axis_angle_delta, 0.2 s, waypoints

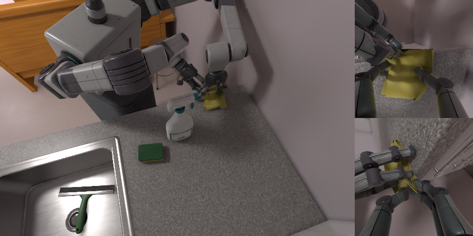R 529 96 917, 82 -4 -58, -57 2 -82, 0, tips 0 -8 146, 12 6 148, -12 3 146. L 587 88 937, 13 11 -99, 78 60 17, 64, tips 0 9 145, 12 -55 147, -12 -88 140. Camera 664 -423 1602, -23 41 -88, 88 47 -1

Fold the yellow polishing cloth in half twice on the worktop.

right position: -0.2 -0.2 -0.1; gripper: 0.0; thumb: 0.0 0.7 -0.3; index: 0.0 -0.7 -0.3; middle: 0.0 -0.4 -0.1
left position: 0.0 0.0 -0.1; rotation: 0.46 -0.88 -0.13 0.2; gripper: 6.3; thumb: 0.0 0.0 0.0; index: 0.0 0.1 0.0; middle: 0.0 0.0 0.0
